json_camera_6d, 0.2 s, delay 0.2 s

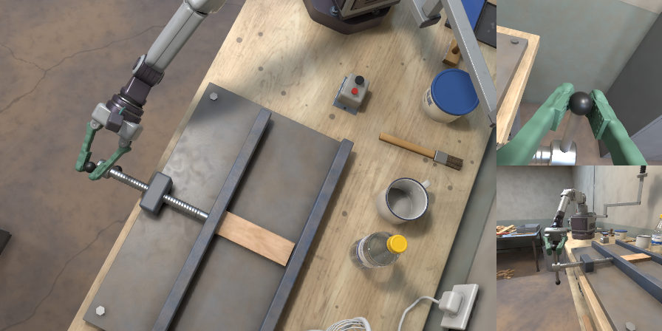R -301 7 945, -53 84 9, -84 -54 5, 14. Camera 1949, 6 -26 -96
{"arm": {"position": [-0.301, 0.007, 0.945], "rotation": [-0.091, 0.044, -0.995, -0.842, -0.537, 0.054], "gripper": 0.014}}

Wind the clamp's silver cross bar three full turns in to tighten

{"arm": {"position": [-0.309, 0.026, 0.947], "rotation": [-0.084, 0.042, -0.996, -0.843, -0.535, 0.049], "gripper": 0.028}}
